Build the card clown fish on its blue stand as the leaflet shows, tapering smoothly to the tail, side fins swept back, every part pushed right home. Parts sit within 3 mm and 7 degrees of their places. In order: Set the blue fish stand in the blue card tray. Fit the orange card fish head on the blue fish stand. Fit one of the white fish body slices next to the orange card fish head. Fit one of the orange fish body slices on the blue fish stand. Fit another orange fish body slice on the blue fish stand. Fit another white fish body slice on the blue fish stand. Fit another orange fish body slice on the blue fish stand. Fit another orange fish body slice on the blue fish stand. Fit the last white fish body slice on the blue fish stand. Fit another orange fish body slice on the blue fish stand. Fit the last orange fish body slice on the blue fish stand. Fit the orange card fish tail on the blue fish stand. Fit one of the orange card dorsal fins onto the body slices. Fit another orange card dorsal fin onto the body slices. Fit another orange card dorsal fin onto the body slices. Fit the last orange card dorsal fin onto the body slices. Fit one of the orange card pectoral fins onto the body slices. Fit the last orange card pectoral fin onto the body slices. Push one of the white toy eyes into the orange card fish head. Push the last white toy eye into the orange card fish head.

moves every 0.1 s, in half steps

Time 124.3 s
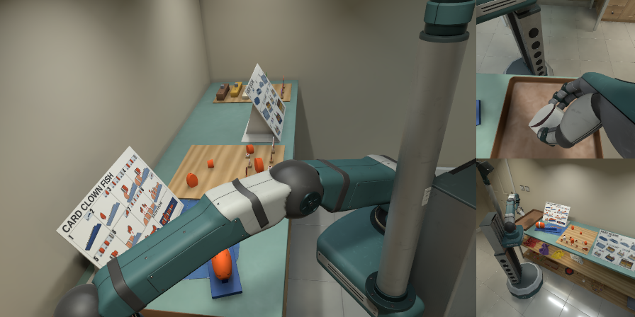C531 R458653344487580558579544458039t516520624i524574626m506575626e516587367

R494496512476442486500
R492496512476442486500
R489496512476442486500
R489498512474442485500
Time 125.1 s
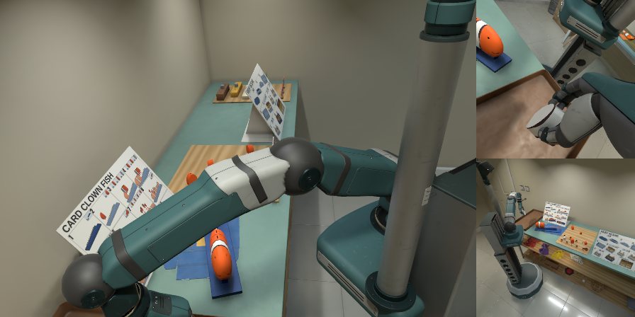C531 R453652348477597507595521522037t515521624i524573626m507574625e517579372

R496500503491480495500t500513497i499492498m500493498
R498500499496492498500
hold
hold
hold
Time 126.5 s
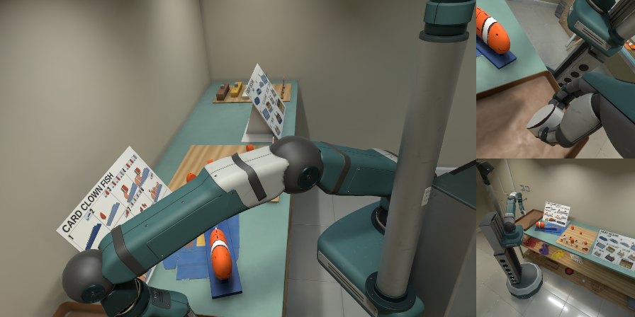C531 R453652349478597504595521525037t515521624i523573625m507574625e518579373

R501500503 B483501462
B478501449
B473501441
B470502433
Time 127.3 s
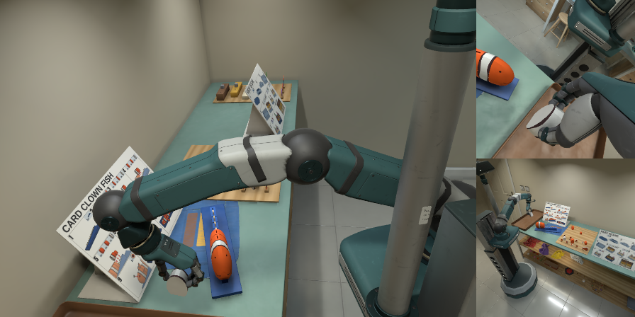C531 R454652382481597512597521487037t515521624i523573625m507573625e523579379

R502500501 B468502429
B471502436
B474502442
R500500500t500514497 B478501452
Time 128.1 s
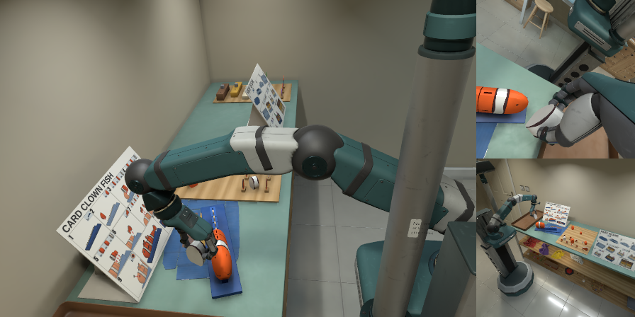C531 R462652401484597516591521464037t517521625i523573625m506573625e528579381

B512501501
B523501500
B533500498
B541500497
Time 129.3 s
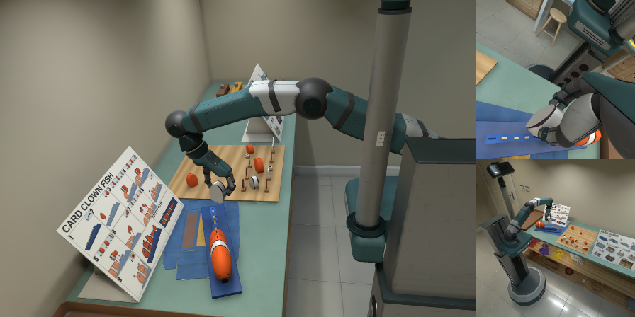C531 R472652465484597516591521464037t515521624i523573625m506573626e538579442

B561500500
B556500500
B549500500
B541500500
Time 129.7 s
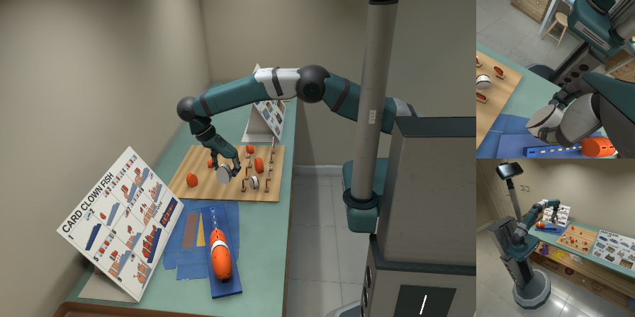C531 R476652489484597516591521464037t515521624i523573625m506573626e542579467

B532500500
B523500500
B513500500
B505500503
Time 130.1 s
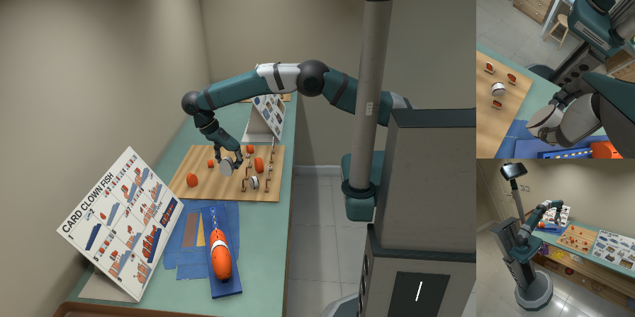C531 R478652498484597516591521464037t515521624i523573625m506573626e544579477

B505500512
B510500525
B516501537
R500500500 B521501547
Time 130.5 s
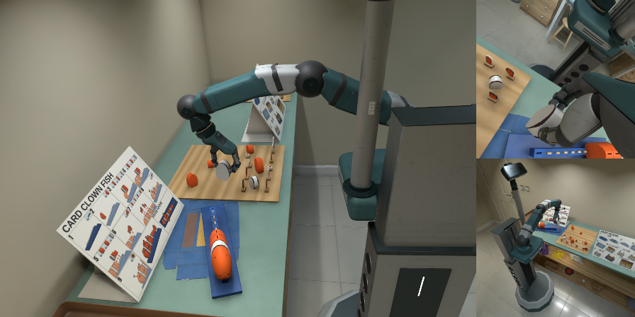C531 R474652490483597515594521472037t515521624i523573625m506573626e543579477

B525502556
R501498498 B529502564
R501498498 B532502568
B534502572
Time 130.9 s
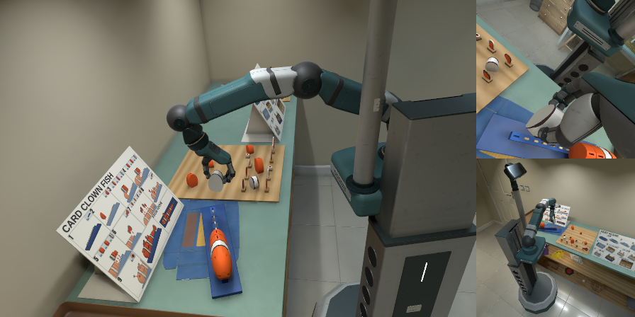C531 R470652474480597511597521491037t515521624i523573625m506573626e539579474

B535503576
B535503576
B533502571
B530502565
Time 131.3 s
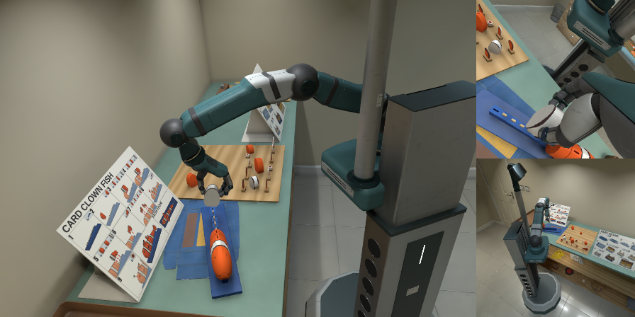C531 R468652456479597507597521513037t515521624i523573625m506573626e536579472

B527502560
B523502551
B518501540
R501500503 B513501528
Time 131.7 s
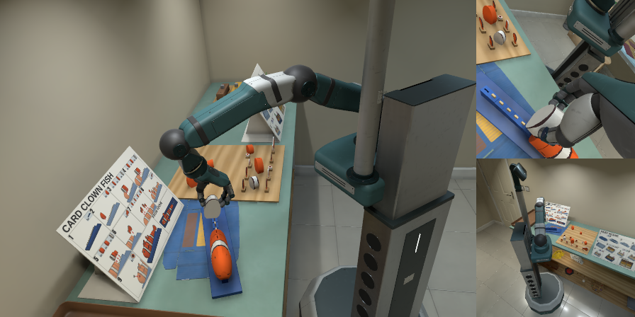C531 R469652444478597504594521526037t515521624i523573625m506573626e534579469

B507501516
R499500502
hold
hold
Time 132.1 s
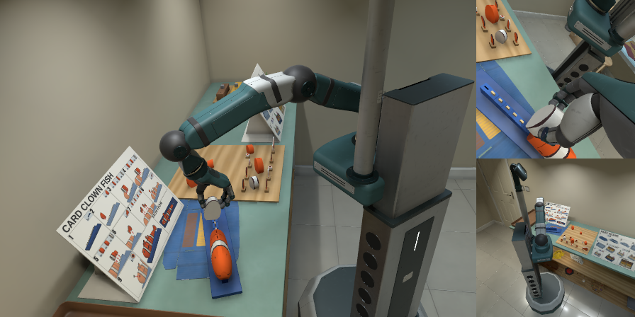C531 R469652443478597503594521528037t515521624i523573625m506573626e533579469

R501524503 B500500500
R502552505
R502574501
R502580496
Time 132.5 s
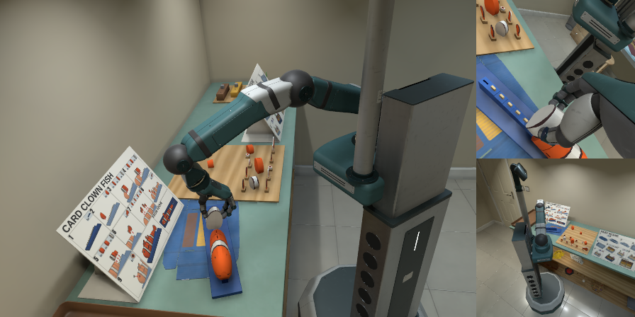C531 R469665444478597503594520528037t515521624i523573625m506573626e532582469

R504572493
R501552494502500501500
R500526496
R501508498500500500500
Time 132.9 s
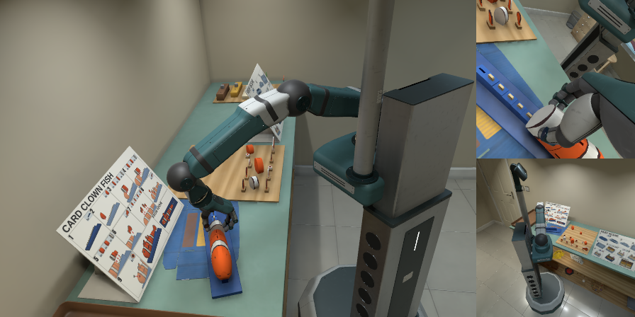C531 R469674442478597504594520528037t515521624i523573625m506573626e530587467

hold
hold
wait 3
R499498502i500494499m499493497
hold
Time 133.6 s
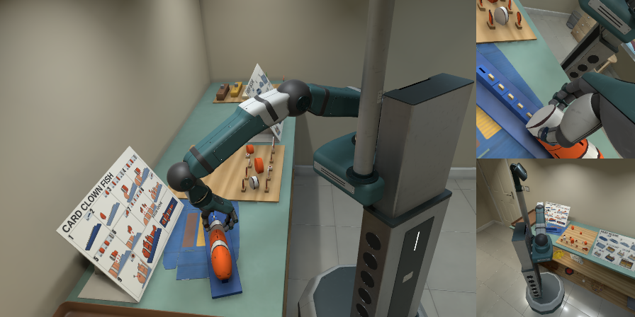C531 R469674443478597504594520528037t515521624i523573625m506573625e530587467

hold
hold
R502486501
R502472501
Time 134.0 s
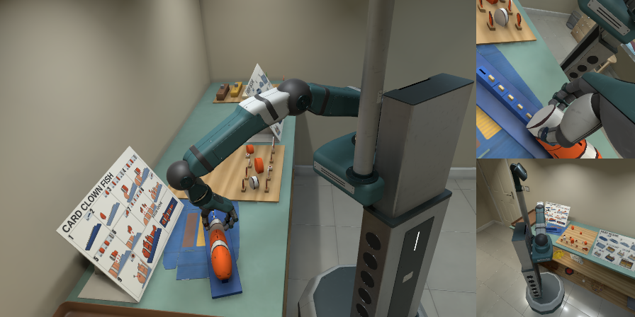C531 R469672443478597504594520528037t515521624i523573625m506573625e530587467

R500466500
R500468500
R500480500
hold
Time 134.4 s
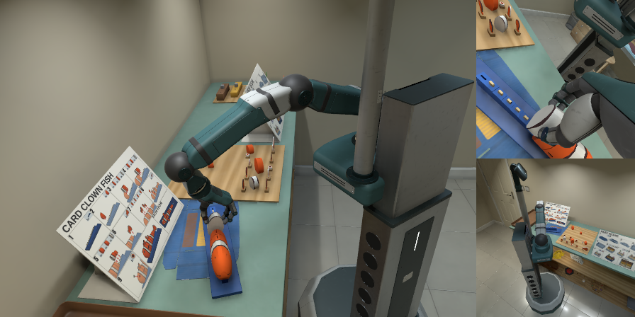C531 R469667443478597504594520528037t515521624i523573625m506573625e531584468

hold
hold
R504496502502510505500
R510494503504522513500
R516494504508534520500
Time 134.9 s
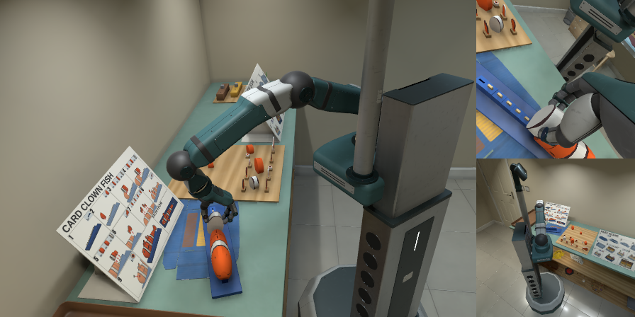C531 R470666443474596507595524521037t515521624i523573625m506573625e532581468

R520496505508546524500
R521498508508554529500
R521500508506556528500
R521500508503556524500
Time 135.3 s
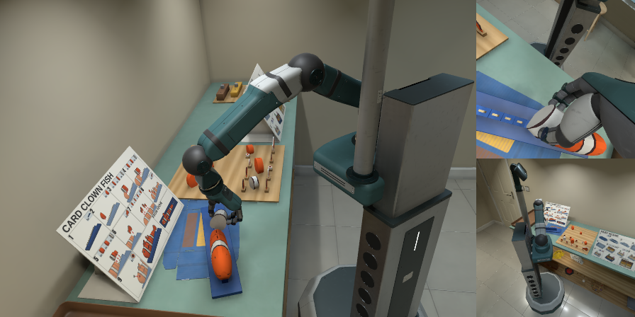C531 R474666445462589525590542487037t515521624i523573625m506573625e539570470

R518502509502556523500
R516502508499558524500
R516500508497558523500
R517500506496558521500
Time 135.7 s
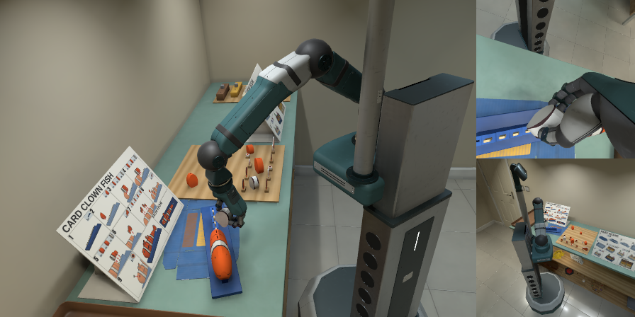C531 R478666447461582542567557452037t515521624i523573625m506573625e544563472

R516500508493558519500
R516498508491558518500
R518498509489558517500
R516498508487558516500
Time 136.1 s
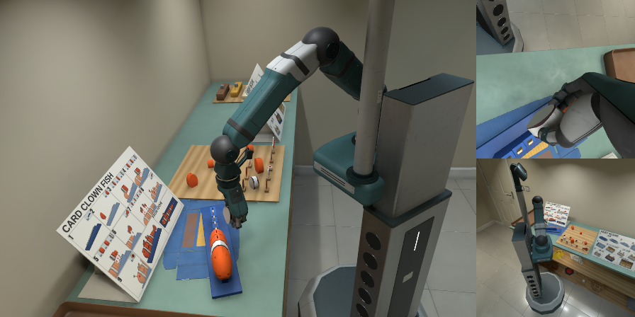C531 R482666449471580553531560426037t515521624i524573625m506573625e549557475

R513500509486558515500
R513500509484558514500
R516500508482558513500
R516498508480558512500
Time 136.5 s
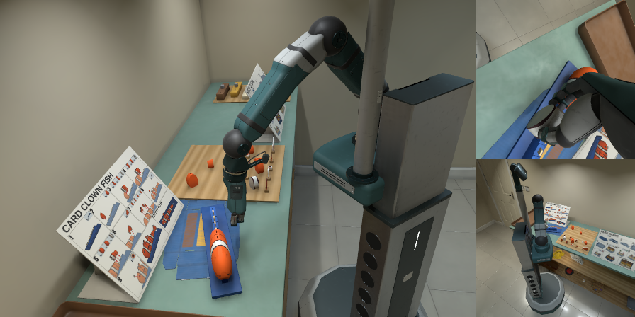C531 R485666451486584553489552415037t515521624i524573625m506573625e554552479

R515498510478558511500
R515498510477558511500
R517498511475556510500
R517498511475554510500
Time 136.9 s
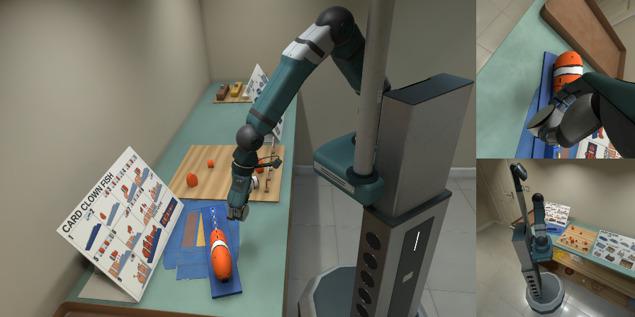C531 R489666452499591541449535421037t515521624i524573625m506573625e559547483

R516498513473554509500
R516500513471554508500
R515508514470554507500
R515528514470550507500
